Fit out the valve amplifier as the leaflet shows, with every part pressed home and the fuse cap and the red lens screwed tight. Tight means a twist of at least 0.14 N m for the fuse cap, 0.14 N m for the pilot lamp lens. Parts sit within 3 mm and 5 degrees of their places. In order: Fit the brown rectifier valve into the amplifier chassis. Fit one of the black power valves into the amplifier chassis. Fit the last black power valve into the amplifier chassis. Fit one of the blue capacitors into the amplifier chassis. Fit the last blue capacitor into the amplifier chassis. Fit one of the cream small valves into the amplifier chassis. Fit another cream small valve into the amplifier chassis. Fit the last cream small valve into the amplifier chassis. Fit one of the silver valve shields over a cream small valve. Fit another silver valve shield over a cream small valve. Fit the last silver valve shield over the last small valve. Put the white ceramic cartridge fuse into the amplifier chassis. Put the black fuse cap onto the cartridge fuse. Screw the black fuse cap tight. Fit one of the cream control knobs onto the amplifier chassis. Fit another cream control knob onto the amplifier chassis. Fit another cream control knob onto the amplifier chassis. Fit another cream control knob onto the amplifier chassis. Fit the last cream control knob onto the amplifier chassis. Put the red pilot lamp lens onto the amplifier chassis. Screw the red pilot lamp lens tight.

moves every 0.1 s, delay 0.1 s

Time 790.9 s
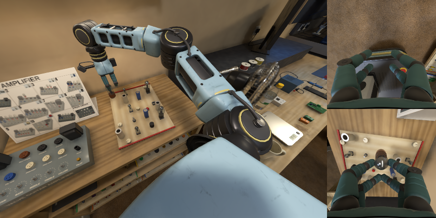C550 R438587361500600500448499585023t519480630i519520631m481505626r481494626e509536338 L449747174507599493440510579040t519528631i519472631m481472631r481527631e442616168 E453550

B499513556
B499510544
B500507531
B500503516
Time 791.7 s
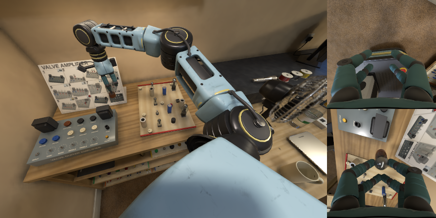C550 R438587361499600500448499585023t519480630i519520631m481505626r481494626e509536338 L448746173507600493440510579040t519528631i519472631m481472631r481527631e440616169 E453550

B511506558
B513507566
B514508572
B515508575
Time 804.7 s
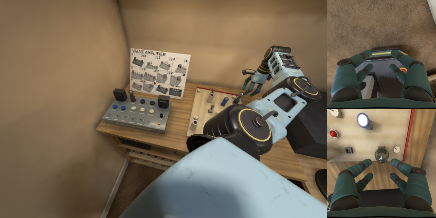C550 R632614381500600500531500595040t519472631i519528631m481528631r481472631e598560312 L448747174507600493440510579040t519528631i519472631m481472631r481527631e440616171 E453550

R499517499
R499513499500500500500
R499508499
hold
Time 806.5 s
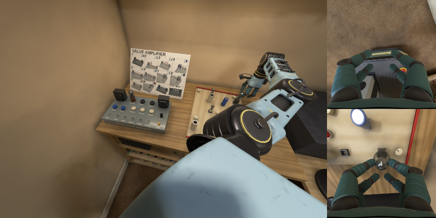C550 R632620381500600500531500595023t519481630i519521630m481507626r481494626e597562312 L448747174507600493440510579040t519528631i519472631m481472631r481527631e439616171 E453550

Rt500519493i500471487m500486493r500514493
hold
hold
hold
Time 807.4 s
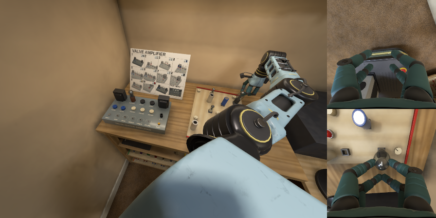C550 R632615381500600500531500595023t519482630i519521631m481506626r481495626e598560312 L448747174507600493440510579040t519528631i519472631m481472631r481527631e439616171 E453550

R471458499500492500500
R456459499500488499500e507500486
R439463499500483500500e507500488
R428466499499479500500e505494490
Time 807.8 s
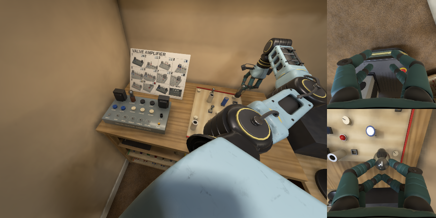C550 R622602381500600501522499598023t519482630i519521631m481506626r481495626e600559307 L448747174507600493440510579040t519528631i519472631m481472631r481527631e439616171 E453550

R421471499499477500500e504485494
R416475498499476501500e502480499
R414479498499475501500e497482505
R413482498499475502500e493489514
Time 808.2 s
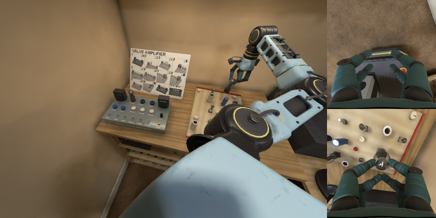C550 R597593381501600501497499600023t519482630i519521631m481506626r481495626e601553306 L448747174507600493440510579040t519528631i519472631m481472631r481527631e440616171 E453550

R413485498499474501500
R413487498499475501500
R413488498499474501500
R412489498499475501500
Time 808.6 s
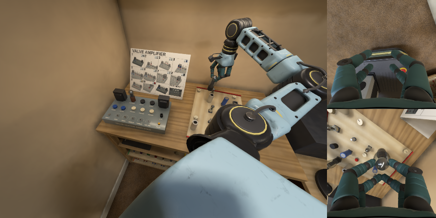C550 R569588381501600500468500595023t519482630i519521631m481506626r481495626e597552314 L448747174507600493440510579040t519528631i519472631m481472631r481527631e440616171 E453550

R412491498499474501500
R412492498499474501500
R412493498500474501500
R412494498500475502500
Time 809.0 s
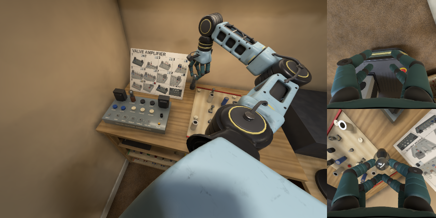C550 R541585381501600500442501582023t519482630i519521631m481506626r481495626e587551327 L448747174507599493440510579040t519528631i519472631m481472631r481527631e440616171 E453550

R413496497500475501500
R413498497500474501500e444497535
R413499497500474501500
R413500498500474501500
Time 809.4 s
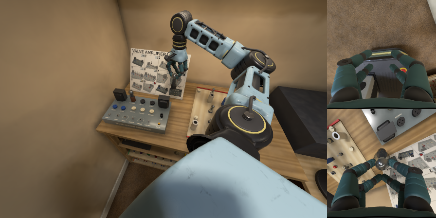C550 R513584380501600499421501562023t519482630i519521631m481506626r481495626e569551339 L448747174507599493440510579040t519528631i519472631m481472631r481527631e440616171 E453550

R416502498500476501500
R421505497500477501500
R430508497501479501500
R441510497501482501500e450498505
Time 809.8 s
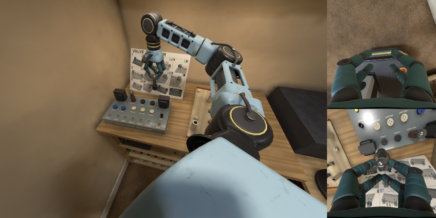C550 R486585380501600499408501538023t519482630i519521631m481506626r481495626e548550346 L449747174507599493440510579040t519528631i519472631m481472631r481527631e440616171 E453550

R455512498501486501500
R467514498501490501500
R480521499501494501500
R490529499
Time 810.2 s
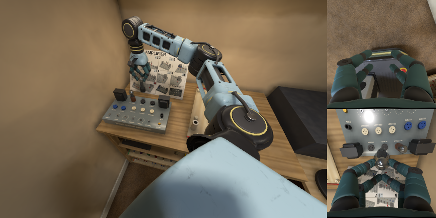C550 R471589380501600499403501523023t519482630i519521631m481506626r481495626e537550347 L449747174507599493440510579040t519528631i519472631m481472631r481527631e440616171 E453550

R497534499
R500533499
R501527499
R501520499
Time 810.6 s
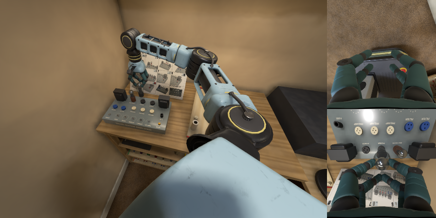C550 R469600380501600500402501522023t519482630i519521631m481506626r481495626e537555347 L449747174507599493440510579040t519528631i519472631m481472631r481527631e440616171 E453550

R500511499
hold
hold
hold
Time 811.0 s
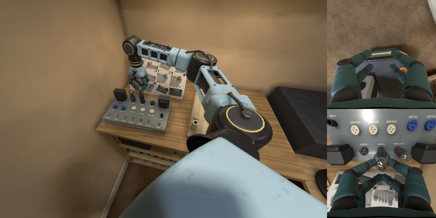C550 R469604380500600500402500522023t519482630i519521631m481506626r481495626e538556347 L449747174507599493440510579040t519528631i519472631m481472631r481527631e440616171 E453550

R501499499
hold
R501500499
R502501498501499501500
R502503498
R502505499
R502506499
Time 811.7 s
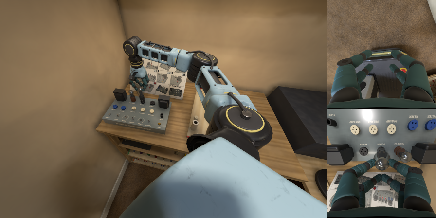C550 R469605379499600501402499521023t519482630i519521631m481506626r481495626e539556347 L449747174507599493440510579040t519528631i519472631m481472631r481527631e440616171 E453550

R501506499
R501506499
R500506499
R501505499
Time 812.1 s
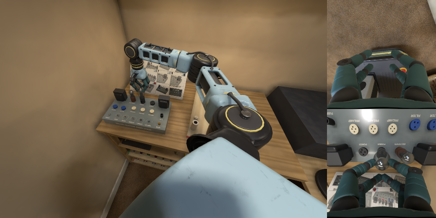C550 R469607380499600500402499521022t519482630i519521631m481506626r481495626e539557347 L449747174507599493440510579040t519528631i519472631m481472631r481527631e440616171 E453550

hold
hold
R500503500
hold
hold
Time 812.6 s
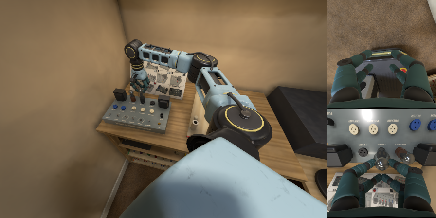C550 R469607380499600500402499521022t519482630i519521631m481506626r481495626e539557347 L449747174507600493440510579040t519528631i519472631m481472631r481527631e440616171 E453550

R501505499
R501507499t500518493i500470486
R501509499
R501511500
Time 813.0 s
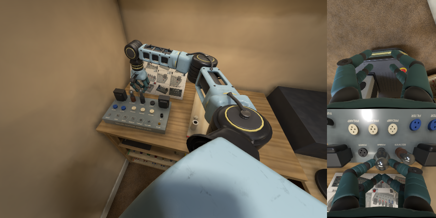C550 R469608380499600500402499521022t519482630i519521631m481506626r481495626e539558347 L449747174507600493440510579040t519528631i519472631m481472631r481527631e440616171 E453550

R501513500
R501514501
Rt500519492m500485492r500515491
hold
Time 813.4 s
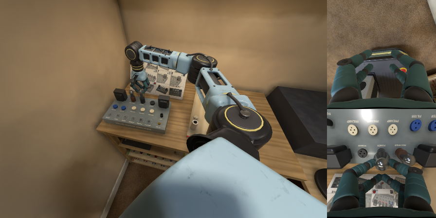C550 R469609380499600500402499521022t519482630i519521630m481506626r481495626e539558347 L448747174507600493440510579040t519528631i519472631m481472631r481527631e440616172 E453550

hold
R500507500t500515494i500476490m500488493r500512493
R500505500t500505499i500491498m500496498r500504498
R500503500t500499500i500501500m500501500r500499500
R500501500t500497500i500503500m500503500r500497500
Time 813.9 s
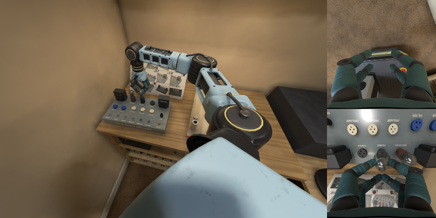C550 R469609380499600500402499521024t519482630i519521630m481507627r481495627e539558347 L448747174507600493440510579040t519528631i519472631m481472631r481527631e440616171 E453550

R501500500t500495500i500505500m500505500r500495500
Rt500491501i500508501m500514503r500485503
R501498499t500491501i500507500m500515503r500484503
Rt500496501i500501500m500514503r500485503
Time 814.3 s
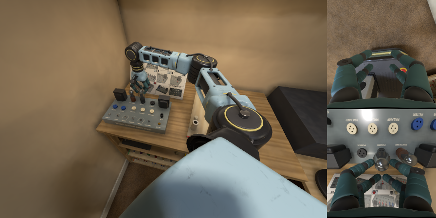C550 R470610379499600500402499521036t519475630i519527631m481515628r481486628e539558346 L449747174507599493440510579040t519528631i519472631m481472631r481527631e440616170 E453550

Rm500509502r500490502
Rt500502500i500498500
Rm500503501
hold
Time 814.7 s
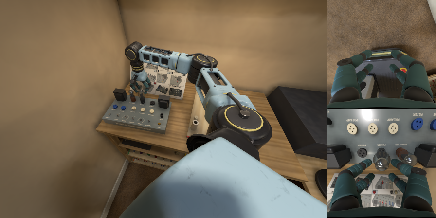C550 R469610379499600500402499521038t519473631i519527631m481526631r481474631e539558346 L449747174507599493440510579040t519528631i519472631m481472631r481527631e440616171 E453550

R502500499
hold
hold
hold
hold
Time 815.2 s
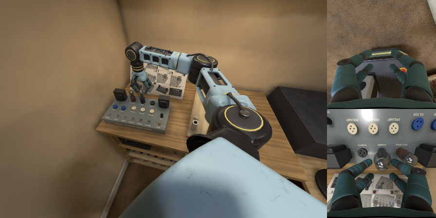C550 R470610379499600500402499521038t519473631i519527631m481526631r481474631e540558346 L449747174507599493440510579040t519528631i519472631m481472631r481527631e440616171 E453550

R500487499t500499500i500501500m500502500r500498500e498492501
R500474499
R501463499
R501462499
R501472499
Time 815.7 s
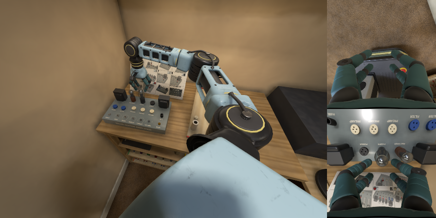C550 R470602379499600501402499521040t519472631i519528631m481528631r481472631e539554347 L449747174507599493440510579040t519528631i519472631m481472631r481527631e440616170 E453550

hold
hold
hold
hold
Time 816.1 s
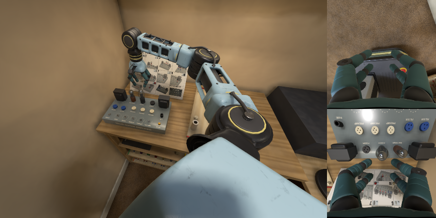C550 R470596379499600500402499521040t519472631i519528631m481528631r481472631e539553347 L449747174507599493440510579040t519528631i519472631m481472631r481527631e440616170 E453550

B499501496
B498504482
B496508464
B494512448
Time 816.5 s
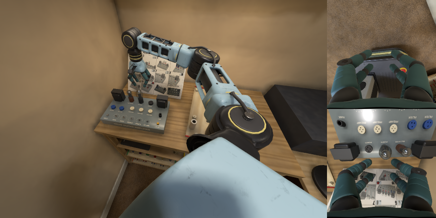C550 R470597379500600500402499521040t519472631i519528631m481528631r481472631e539553346 L449746173507599493440510579040t519528631i519472631m481472631r481527631e440616170 E453550

B493514439
B493514437
B494513442
B495510454
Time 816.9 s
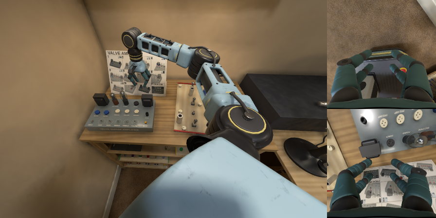C550 R470596380499600501402499521040t519472631i519528631m481528631r481472631e539553347 L449747174507600493440510579040t519528631i519472631m481472631r481527631e440616171 E453550

B497506472
hold
hold
hold
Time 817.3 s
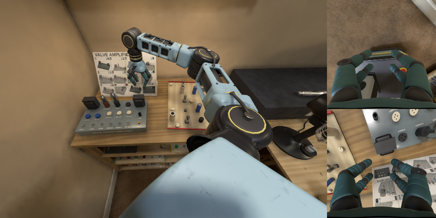C550 R470596380499600500402499521040t519472631i519528631m481528631r481472631e539553347 L449747174507599493440510579040t519528631i519472631m481472631r481527631e440616171 E453550

hold
hold
R508499497500502500500
R516499495500505500500
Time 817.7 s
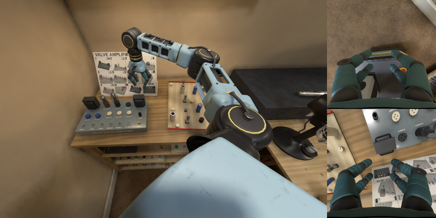C550 R470596379499600501402499521040t519472631i519528631m481528631r481472631e539553347 L449747174507599493440510579040t519528631i519472631m481472631r481527631e440616170 E453550

R533499492500510500500
R549498488500515500500
R565498485500520500500
R576498482499523500500
